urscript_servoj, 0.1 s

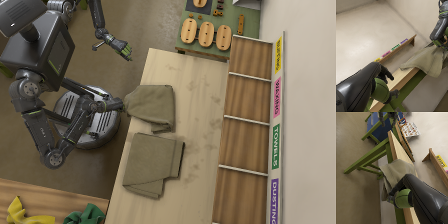R joints 39 51 -78 130 9 -55 29, 379 -97 776, 36 -9 -93, 57 81 14, 0, tips 15 40 125, 16 53 126, 6 45 62, -10 43 56, -22 42 51. L joints 9 78 -71 127 -88 -48 132, 356 213 830, 70 -31 -64, -56 32 -76, 16, tips 15 -25 124, 16 -69 126, 6 -44 74, -10 -40 66, -21 -39 60. Torso joints 380. Base. Camera 651 -554 2102, 0 35 -94, 98 18 7
servoj([0.6779, 0.8880, -1.3638, 2.2677, 0.1513, -0.9587, 0.5126]) # right
rq_move(255) # right
set_thumb([0.015, 0.040, 0.125]) # right
set_index([0.016, 0.053, 0.126]) # right
set_middle([0.006, 0.045, 0.062]) # right
set_ring([-0.010, 0.043, 0.056]) # right
set_little([-0.022, 0.042, 0.051]) # right
servoj([0.1596, 1.3616, -1.2469, 2.2219, -1.5420, -0.8344, 2.3121]) # left
rq_move(211) # left
set_thumb([0.015, -0.025, 0.124]) # left
set_index([0.016, -0.069, 0.126]) # left
set_middle([0.006, -0.044, 0.074]) # left
set_ring([-0.010, -0.040, 0.066]) # left
set_little([-0.021, -0.039, 0.060]) # left
set_torso([0.380])
set_base([0.000, 0.000, 0.0000])

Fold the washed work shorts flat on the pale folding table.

servoj([0.6815, 0.8846, -1.3633, 2.2645, 0.1561, -0.9593, 0.5105]) # right
set_thumb([0.016, 0.054, 0.121]) # right
set_index([0.018, 0.040, 0.121]) # right
set_middle([0.006, 0.045, 0.063]) # right
set_ring([-0.011, 0.043, 0.056]) # right
set_little([-0.021, 0.041, 0.051]) # right
